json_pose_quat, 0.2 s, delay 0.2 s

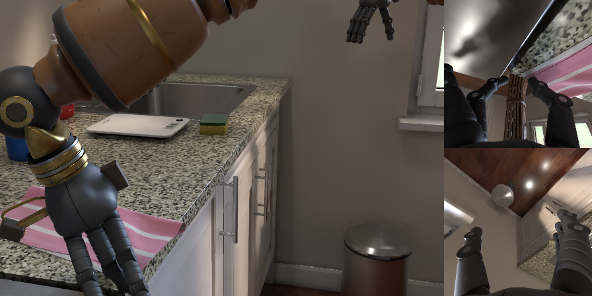R 699 -237 1114, 0 0 -100, 0 100 0, 126, tips 0 -75 145, 23 74 147, 0 74 147, -23 74 147. L 96 775 933, -10 -39 -91, 95 -31 2, 33, tips 0 26 145, 23 -103 129, 0 -25 147, -23 -103 129. Camera -432 949 1263, 82 -48 -30, -50 -86 0
{"right": {"position": [0.699, -0.237, 1.114], "rotation": [0.000, 0.000, -1.000, 0.000], "gripper": 0.126, "thumb": [0.000, -0.075, 0.145], "index": [0.023, 0.074, 0.147], "middle": [0.000, 0.074, 0.147], "ring": [-0.023, 0.074, 0.147]}, "left": {"position": [0.096, 0.775, 0.933], "rotation": [0.131, 0.793, 0.573, -0.161], "gripper": 0.033, "thumb": [0.000, 0.026, 0.145], "index": [0.023, -0.103, 0.129], "middle": [0.000, -0.025, 0.147], "ring": [-0.023, -0.103, 0.129]}}

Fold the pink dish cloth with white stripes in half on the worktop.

{"left": {"position": [0.095, 0.776, 0.949]}}
